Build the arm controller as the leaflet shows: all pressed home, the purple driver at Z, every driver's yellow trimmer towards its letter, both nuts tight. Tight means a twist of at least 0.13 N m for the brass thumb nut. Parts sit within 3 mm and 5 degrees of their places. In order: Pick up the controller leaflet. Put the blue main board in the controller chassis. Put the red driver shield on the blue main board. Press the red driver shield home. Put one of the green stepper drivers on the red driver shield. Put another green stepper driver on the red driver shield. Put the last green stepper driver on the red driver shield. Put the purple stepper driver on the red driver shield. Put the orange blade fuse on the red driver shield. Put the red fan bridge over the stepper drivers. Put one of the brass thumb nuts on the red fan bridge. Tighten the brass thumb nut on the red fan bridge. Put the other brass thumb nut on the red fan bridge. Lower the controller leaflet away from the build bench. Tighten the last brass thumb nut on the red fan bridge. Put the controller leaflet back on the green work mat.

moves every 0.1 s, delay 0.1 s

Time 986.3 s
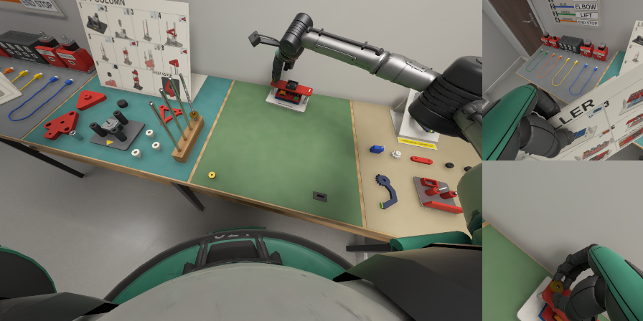C561 R534595393501600505521495598011t514534623i524563625m505558623r490543556l478542551e585542303 L336498293526596510567489427000t515465624i521452625m505453624r488455621l473452609e372517234 E494556

R497499500500515500500
R497499500500509500500
hold
Rt511519493i498487495
R498499500500500500500
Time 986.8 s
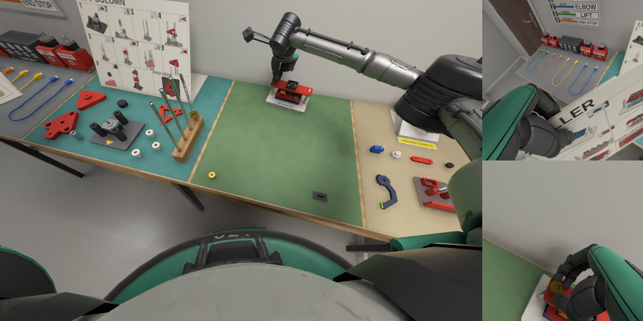C561 R533595393502600505537495593011t512534623i524563625m506558624r490543556l478542551e582543305 L336498293526596510567489427000t515465624i521452625m505453624r488455621l473452609e372517234 E494556

R500500500
Rt512519493i497487495m500497499
hold
Rm500500499
Rt509517494i498488496
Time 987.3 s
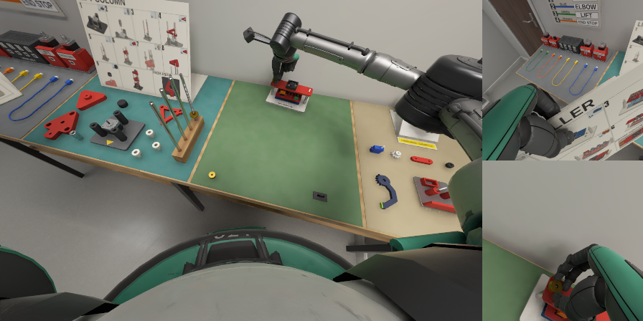C561 R534595393502600505538494592010t514534623i523563625m506555623r490543556l478542551e582543305 L336498293526596510567489427000t515465624i521452625m505453624r488455621l473452609e372517234 E494556

Rt504507498i499495498m500500501
Rt500499500i501500500m500500501
Rt500499500i500501500m500501500
Rt501498500i500502500m500502500
Rt501498500i500502500m500503500
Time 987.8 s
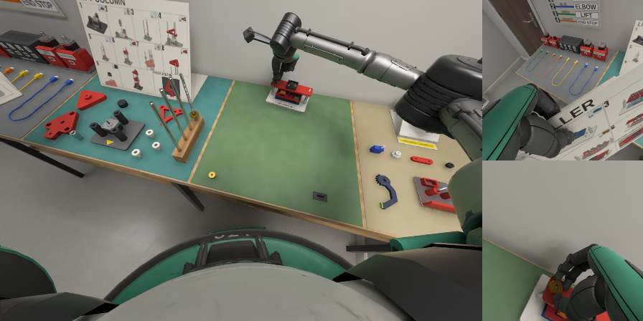C561 R534595393502600505538494592014t512532623i524565625m505557623r490543556l478542551e582543305 L336498293527596510567489427000t515465624i521452625m505453624r488455621l473452609e373517234 E494556

Rt501496500i500504500m500506500
Rt502493500i500505500m500512501r500500503l500500503
Rt502494501i500503500m501513502r500498506l500499504
Rm501507502r500499504l501497504
R500499500500499500500m501501501r500498505l501498504
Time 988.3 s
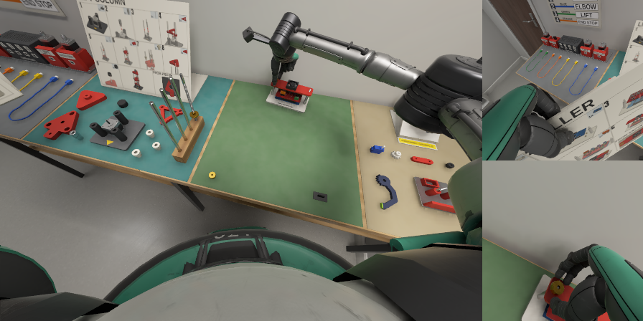C561 R534595393502600505537495593031t515525624i524570625m506571625r490542560l478541555e582543305 L336498293527596510567489427000t515465624i521452625m505453624r488455621l473452609e373517234 E494556

R499498500500490500500m500499500l501499504
R498497500500478500500r500499503
R499497499499465500500r500500502 Lt502474489i498518491m500504498r501503499
R501497499499454500500r500500502l500500501e525496487
R502498499500453501500e520493490
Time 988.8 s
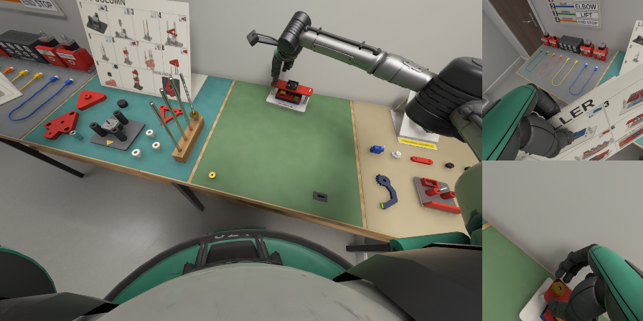C561 R533594393501600504498496600031t515524624i524570625m506570625r490540565l479539559e590542301 L336498293527596510567489427000t515465624i521452625m505453624r488455621l473452609e373517234 E494556

R502499500501458502500
R501500500501463501500
R501502500501473501500
R500502500500483501500
R501502499500492501500
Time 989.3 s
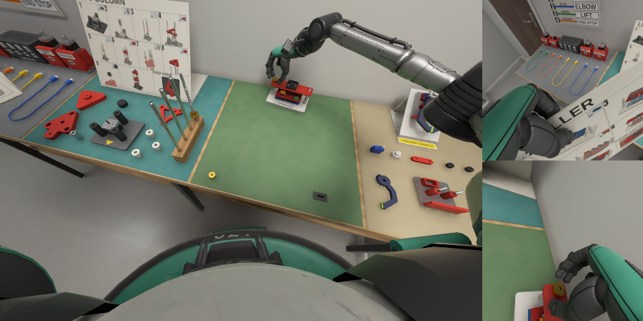C561 R533594393497600504437495577031t515524624i524570625m506570625r490540566l478539560e591543300 L336498293527596510567489427000t515465624i521452625m504453624r488455621l473452609e373517234 E494556

hold
R501500500500500500500
hold
hold
Rt500503500i500497500m500497500
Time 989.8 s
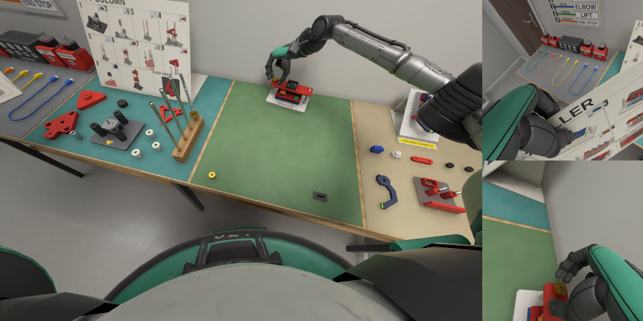C561 R533595393497600504434495575031t515524624i524570625m506570625r490540566l478539560e591543300 L336498293527596510567489427000t515465624i521452625m504453624r488455621l473452609e373517234 E494556

R500500500t500509500i500492500m500491500
Rt500512500i500489500m500488500
R500500500t500504499i500499499m500499499
R500500500t501510496i499497498m500496497r500500498l501500498
Rt502520492i498493497m499491495r500500497
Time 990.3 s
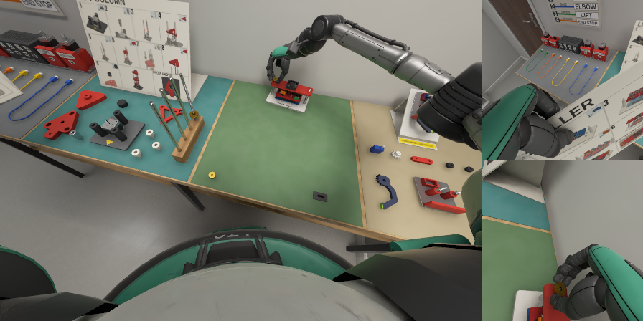C561 R533595393497600504434495575017t515531624i524562625m506564625r490540566l478539560e591543300 L336498293527596510567489427000t515465624i521452625m504453624r488455621l473452609e373517234 E494556

Rt503524490i498490497m499488495r500500497l501500497
Rt502520493i499492498m500490496r500500497
R500499501500502500500t502522491i499491497m500489495r500500497l501500497
R500499501500509500500r500500497
R500499500500515500500t501521492m499489496r500500497l500500498
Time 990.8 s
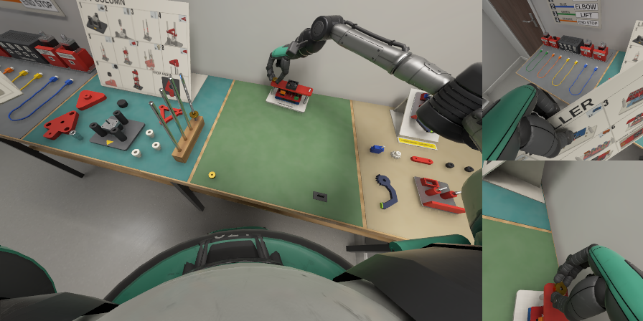C561 R533595393497600504436495577013t516534623i523560624m506563624r490540561l479539555e591543300 L336498293527596510567489427000t515465624i521452625m504453624r488455621l473452609e373517234 E494556

R500499500500518500500t501523491i498491497m500488495r500501497l500500498
R500499501500519500500t500519493i499493498m500489496l500501498e502493500 Lt501475490
R501499501500519500500t500516494i499495498m500490496r500501498l500501498
R501500501500518500500t502520493i499495498m499488495r500501498
R501500501500518500500t502517495i499496499m499489496l500501499
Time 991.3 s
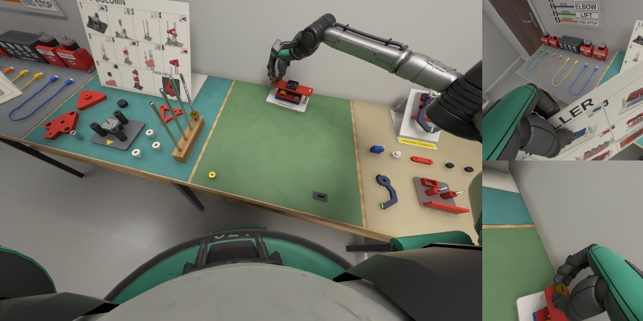C561 R532595393498600505465495593012t514534623i523558624m507564625r490541557l479540552e592541300 L336498293527596510567489427000t515465624i521452625m504453624r488455621l473452609e373517234 E494556

R501500500500519500500t504520493i499495499m499487495r500501499
R502500500500519500500t505523491i499494498m499486494r499501499l500501499
R502500501500518499500t507524490m499484493r499501499
R502500501500513499500t507525490i499492497m499482492l500501500
R503500500500508500500r500501500
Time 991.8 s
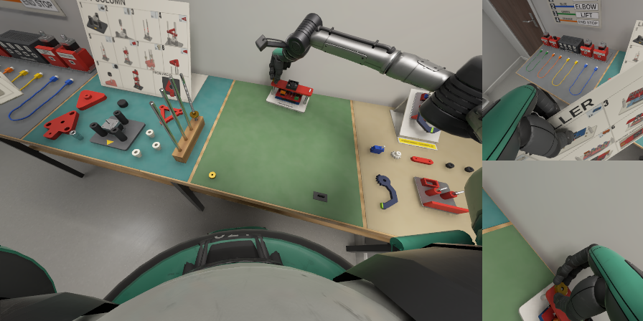C561 R532595394500600505497495600010t515536623i523556623m506565626r490542556l478541551e589541302 L336498293527596510567489427000t515465624i521452625m504453624r488455621l473452609e373517234 E494556

R503500500500506500500
R502501499500506500500t502522491i498495498m499481491
R502501499499506500500e497496502
R502501499499505499500
Rt496514494i499494498m500479490
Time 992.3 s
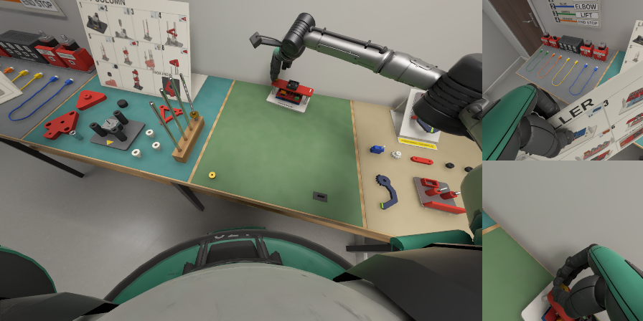C561 R532594394500600506508494600002t519542621i522553622m505565626r490543556l478542551e588540303 L336498293527596510567489427000t515465624i521452625m504453624r488455621l473452609e373517234 E494556

Rt496513495i499495498m500480491
hold
Rt495515494m500483493
R501500499500500500500
Ri500495498
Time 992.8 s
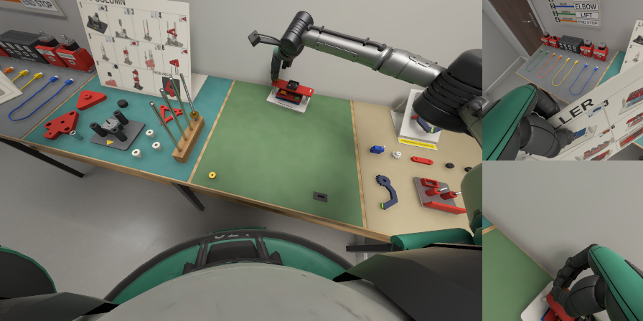C561 R532594394500600506509494599001t519541622i522552622m506562625r490543556l478542551e587540303 L336498293527596510567489427000t515465624i521452625m504453624r488455621l473452609e373517234 E494556

Rt499520490m500485494
hold
R501499499500500500500
hold
R500500500
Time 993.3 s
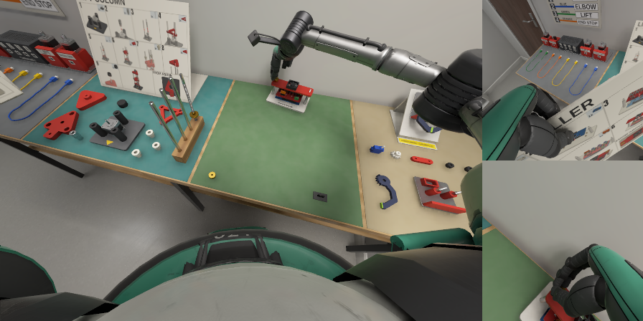C561 R532594394500600507510493599001t520541622i523552622m507561625r490543556l478542551e587540303 L336498293527596510567489427000t515465624i521452625m504453624r488455621l473452609e373517234 E494556

hold
hold
Rt498515493i499498499m499489495r500500501l501499501
Rt496501499i500507502m499498498r500498504l500500503
Rt495486502i501516503m499507500r500498508l501498506
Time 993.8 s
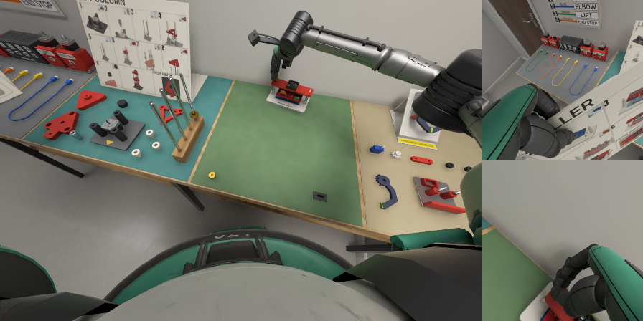C561 R532594395500600507510493599001t520541622i522553622m507561625r490543557l478541552e587540303 L336498293527596510567489427000t515465624i521452625m504453624r488455621l473452609e373517234 E494556

Rt495483502i501516502m500509500r500499504l500499504
Rt496481502i501510501m500510501r500500502
Rt499491501m500504501r500500502l500500502
Rt500498500m500501500
Rm500499500r500500502
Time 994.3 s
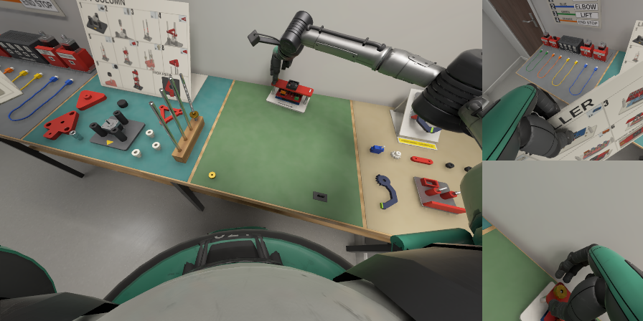C561 R532594395500600507510493599034t515521625i524569625m506571625r490541564l478540557e587540303 L336498293527596510567489427000t515465624i521452625m504453624r488455621l473452609e373517234 E494556

R502501498499494500500t500502500r500500502
R504503497498485500500t500501500l501499501
R504503497499484500500r500499501
R503501499500488500500
R501499499500493500500
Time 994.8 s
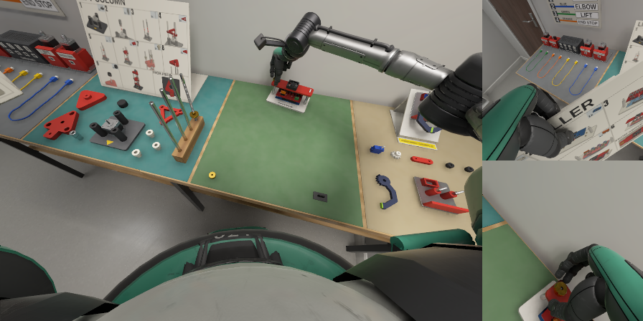C561 R533595393500600505491495599031t515523624i524569625m506570625r490540566l479539559e590540301 L336498293527596510567489427000t515465624i521452625m504453624r488455621l473452609e373517234 E494556

R500499500
hold
hold
R503500502
R505500504
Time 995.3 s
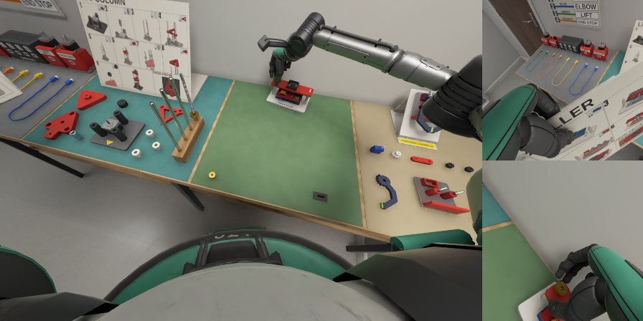C561 R533595394499600505487495599031t515523624i524569625m506570625r490540566l479539559e591540301 L336498293527596510567489427000t515465624i521452625m504453624r488455621l473452609e373517234 E494556

hold
hold
hold
R500500499t500506500i500495500m500494500
R499500498t500511500i500490500m500489500
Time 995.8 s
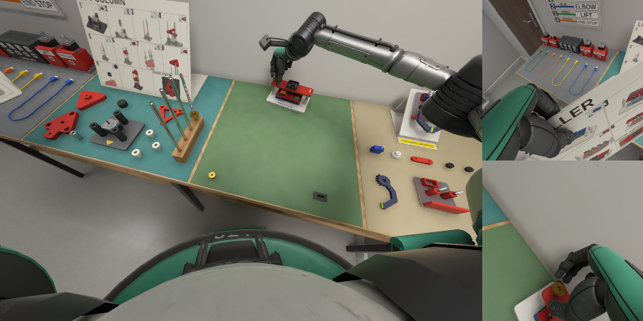C561 R534595395499600505487495599031t515524624i524569625m506570625r490540566l479539559e591540301 L336498293527596510567489427000t515465624i521452625m504453624r488455621l473452609e373517234 E494556

R500500499500499500500t500504500i500499500m500498500
R500500500t501511497i499495499m500495498r500500498l500500499
Rt502518494i499493497m499492496r500500497l500500497
R500499500500502500500t502522492i499489497m499490496r500500497
R500499500500508500500r500500497l501501497
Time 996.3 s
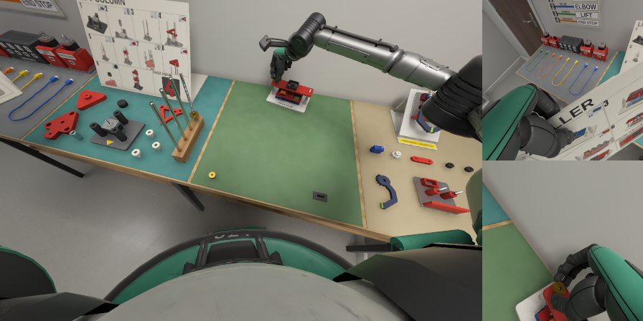C561 R534595394500600505487495599014t515533624i523562624m506562625r490540564l479539557e590541301 L336498293527596510567489427000t515465624i521452625m504453624r488455621l473452609e373517234 E494556

R500499500501515500500t503521492i498491497m500490496r500500497
R500499501501518500500r500500497l501501498
R500499501500518500500m500489496r500500497l500500498
R501499500500518500500t505522492l500500498e489497506
R501499500500517500500r500501497l500500498
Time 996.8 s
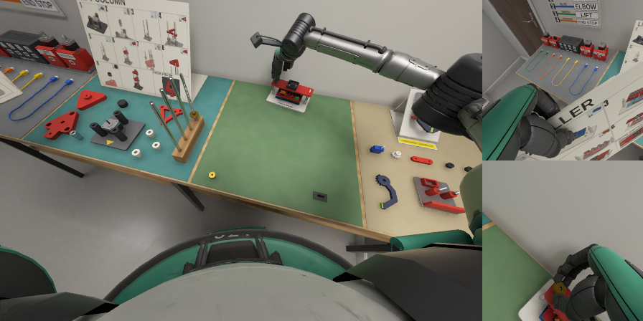C561 R533595394500600505515495599013t514533623i523560624m506563625r490540559l479540553e586541304 L336498293527596510567489427000t515465624i521452625m504453624r488455621l473452609e373517234 E494556

R501499500500516500500
R501500500500516500500
R502500500500516500500m500487494r500501499l500501499
R502500500500515500500
R501500500500514499500
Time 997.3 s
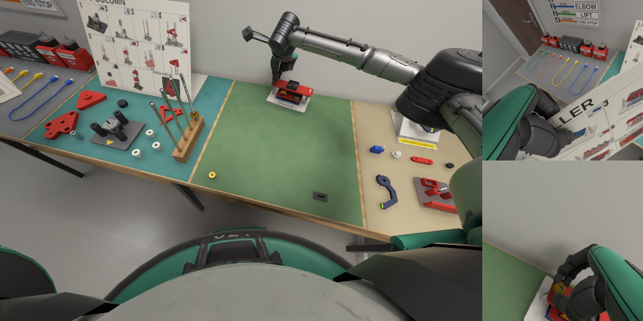C561 R533595394502600505544495590013t512534623i523561624m507563625r490541557l478541551e579541306 L336498293527596510567489427000t515465624i521452625m504453624r488455621l473452609e373517234 E494556

R501500500500513499500t508521492r499501499
R501500500500508500500
hold
Lt501476490m500503499r501504498
hold
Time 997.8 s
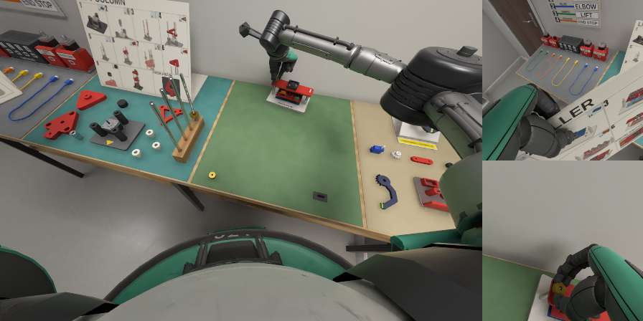C561 R533595395503600505556494583013t512533623i523560624m507563625r490542556l478541551e576541307 L336498293527596510567489427000t515465624i521452625m504453624r488455621l473452609e373517234 E494556

R501500500500501500500t510521492r500501500
R501500500500506500500
R501500500500511500500
R501500500499513500500
R501500499500513500500t511522492m498487494e486497504
